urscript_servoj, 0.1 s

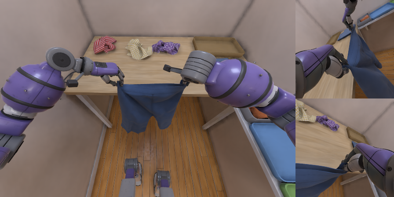R joints 76 44 -63 126 25 -107 88, 477 -172 933, 5 -3 -100, 88 -46 6, 0, tips 12 43 125, 24 51 126, 1 52 126, -10 43 56. L joints 52 45 -24 111 78 -70 -30, 474 139 933, 8 -16 -98, -42 89 -18, 0, tips 17 -44 122, 24 -57 125, 5 -54 124, -10 -43 56. Torso joints 443. Base. Head 0 57. Camera 150 0 1313, 54 0 -84, 0 -100 0
servoj([1.3178, 0.7742, -1.0954, 2.1981, 0.4348, -1.8628, 1.5411]) # right
rq_move(255) # right
set_thumb([0.012, 0.043, 0.125]) # right
set_index([0.024, 0.051, 0.126]) # right
set_middle([0.001, 0.052, 0.126]) # right
set_ring([-0.010, 0.043, 0.056]) # right
servoj([0.9026, 0.7815, -0.4237, 1.9315, 1.3643, -1.2259, -0.5278]) # left
rq_move(255) # left
set_thumb([0.017, -0.044, 0.122]) # left
set_index([0.024, -0.057, 0.125]) # left
set_middle([0.005, -0.054, 0.124]) # left
set_ring([-0.010, -0.043, 0.056]) # left
set_torso([0.443])
set_base([0.000, 0.000, 0.0000])
set_head([-0.0009, 1.0014])

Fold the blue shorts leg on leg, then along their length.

servoj([1.3188, 0.7731, -1.0947, 2.1926, 0.4370, -1.8603, 1.5380]) # right
set_thumb([0.018, 0.072, 0.114]) # right
set_index([0.020, 0.037, 0.121]) # right
set_middle([0.005, 0.039, 0.119]) # right
servoj([0.9072, 0.7790, -0.4258, 1.9246, 1.3657, -1.2292, -0.5299]) # left
set_thumb([0.017, -0.059, 0.115]) # left
set_index([0.022, -0.047, 0.121]) # left
set_middle([0.005, -0.046, 0.120]) # left
set_ring([-0.010, -0.042, 0.056]) # left
set_base([0.054, -0.001, 0.0015])
set_head([-0.0008, 1.0003])
